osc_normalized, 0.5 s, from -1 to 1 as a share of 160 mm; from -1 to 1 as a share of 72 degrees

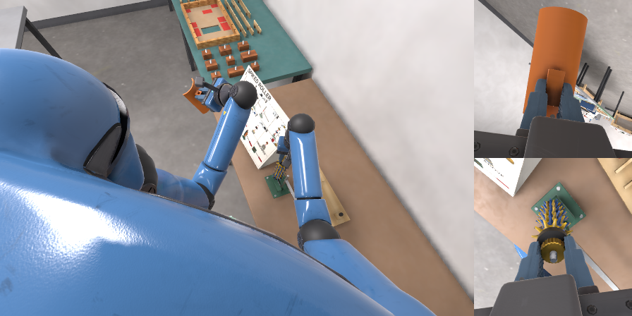R 501 57 1010, 0 0 -100, 34 -94 0, 28. L 470 408 1200, 14 82 -56, -95 -5 -32, 17. Base. Camera 84 33 1747, 39 23 -89, 51 -86 0

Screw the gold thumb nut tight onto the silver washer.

[-0.003, 0.005, 0.000, 0.000, 0.004, -0.595, 0.48, 0.000, 0.000, 0.000, 0.000, 0.000, 0.000, 0.79, 0.000, 0.000, 0.000]
